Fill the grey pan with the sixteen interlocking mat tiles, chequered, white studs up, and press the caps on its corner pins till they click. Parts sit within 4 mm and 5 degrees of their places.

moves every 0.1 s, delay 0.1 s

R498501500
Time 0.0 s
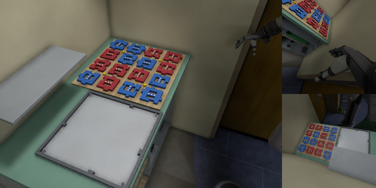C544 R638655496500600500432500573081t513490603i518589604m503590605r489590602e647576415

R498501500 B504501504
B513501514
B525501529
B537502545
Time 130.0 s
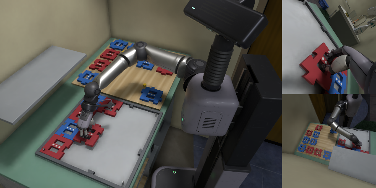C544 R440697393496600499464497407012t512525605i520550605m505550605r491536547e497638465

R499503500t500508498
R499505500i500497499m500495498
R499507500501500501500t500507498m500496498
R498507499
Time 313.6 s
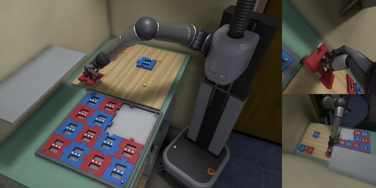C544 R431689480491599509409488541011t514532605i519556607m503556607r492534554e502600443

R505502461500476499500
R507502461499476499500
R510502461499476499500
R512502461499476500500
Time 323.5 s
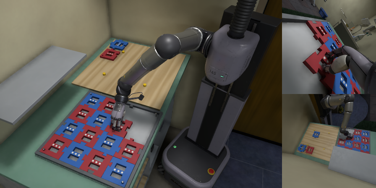C544 R474702407494599488469486406019t513526603i519559607m503556607r492534554e520604421

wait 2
R498501501
R498498501
R497495501
R497492501
R498491500
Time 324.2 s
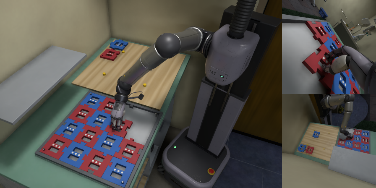C544 R474701408494599488469487406022t511524604i519559607m503557607r492534554e520604422

R498490501t500496500
R497490507t500496500
R496490516501500500500t501497500i499501499m500501499
R495490529t502498500i499502499
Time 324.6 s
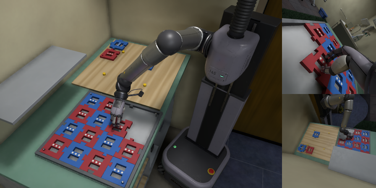C544 R473696410494599488469487406027t511519604i519559607m503557606r492534554e520600423

R496489539i499502499m501502499
R496491549500500500500
R497493555e491489513
R498497560
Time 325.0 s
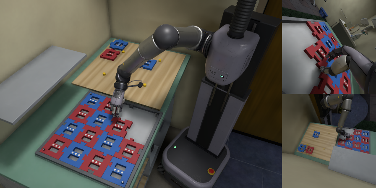C544 R473692424493599489469487406030t513518604i518561606m504559605r492534554e516597428

R500500562500500500500
R502501561
R502500560
R504501560501500500500
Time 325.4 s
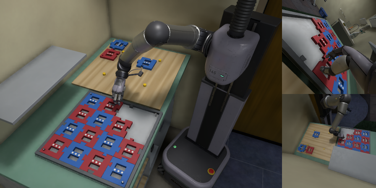C544 R473692442492599488469487406030t513517604i518561606m504559605r492534554e510598433

R506502560
R508503560501500501500
R509503559
R511502558i499500500
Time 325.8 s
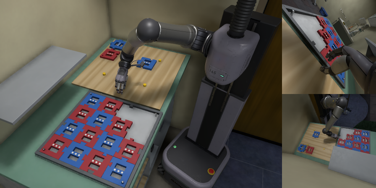C544 R476692464491599489469487406030t513517604i518561606m504559605r492534554e501601445

R512501557
R515501558
R517502559501501500500
R519502559
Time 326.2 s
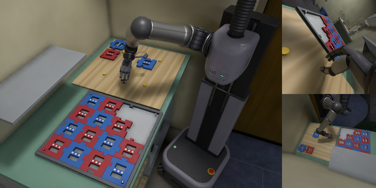C544 R481691483491599489469487406030t513518604i517561606m504559605r492534554e495605457

R521503558
R523504557
R525505557
R526505558501500500500e498507548
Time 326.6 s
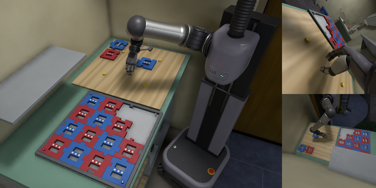C544 R489692501491599490469487406030t513518604i517561606m504559605r492534554e491610471

R527504558e501506550
R529503555501500501500
R530502552e506507546
R530501547e508505543
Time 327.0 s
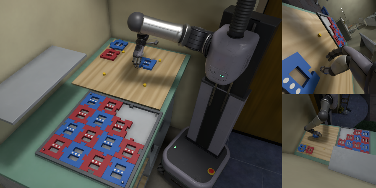C544 R498692519490599491469488406030t513518604i517561606m504559605r492534554e492613488

R529502542e509505538
R525503534
R520504527
R512505516
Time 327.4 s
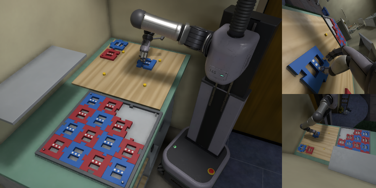C544 R507692532489599491469488406030t513518604i517561606m504559605r492534554e495615500

R506506508
R502507502
hold
hold
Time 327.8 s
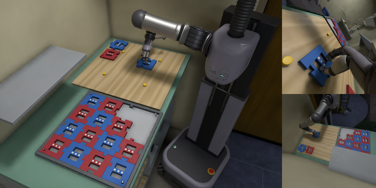C544 R509694533490599491469488406030t513518604i517561606m504559605r492534554e496617502

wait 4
R499502501
hold
hold
Rt500508501m500502500
Rt500512500
Rt500511500
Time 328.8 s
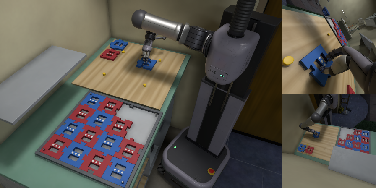C544 R509694533490599491469488406027t513521605i517561606m504560605r492534554e496617502

Rt500507500
hold
hold
hold
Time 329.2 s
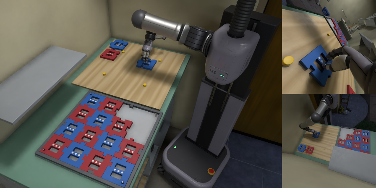C544 R509694533490599491469488406018t513530605i517561606m504561605r492534554e496617502

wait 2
R499507499
R499511498
R499514498
R499514499
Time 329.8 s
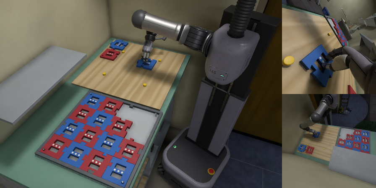C544 R509696533490599491469488406018t513530605i517561606m504561605r492534554e496617503

R499513500
R499511500
R499508500
hold
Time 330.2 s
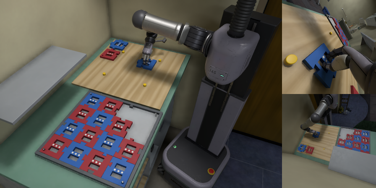C544 R510699533490599491469488406018t513530605i517561606m504561605r492534554e496618504

hold
R498503500
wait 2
Rt501509497i500492500m500493500
hold
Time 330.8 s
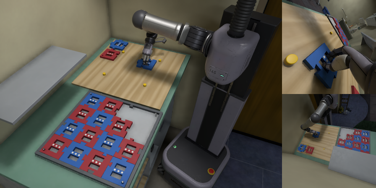C544 R509699533490599491469488406018t513530605i517561606m504561605r492534554e496618504

Rt502515494
Rt502520492i500491498m500493499
Rm500491498
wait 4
R499498500
R499493500
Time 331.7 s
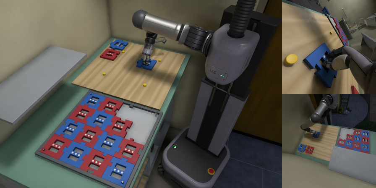C544 R509699533490599491469488406011t514534604i518558606m503557607r492534554e496618504

R499487500
R498483499
R493484494
R487487486
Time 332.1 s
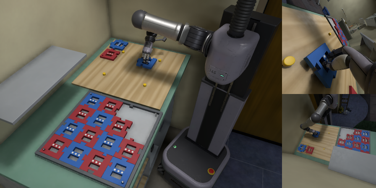C544 R509695532490599491469488406011t514534604i518558606m503557607r492534554e495616501

R478491477
R472492470
R467494463e494478461
R465496457
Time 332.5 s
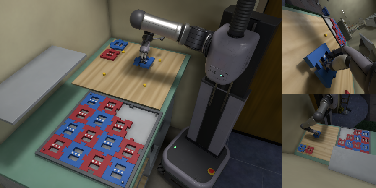C544 R503691525490599491469488406010t514534604i518558606m503557607r492534554e493612492

R466498452
R468500449
R470501447499500499500
R471501446
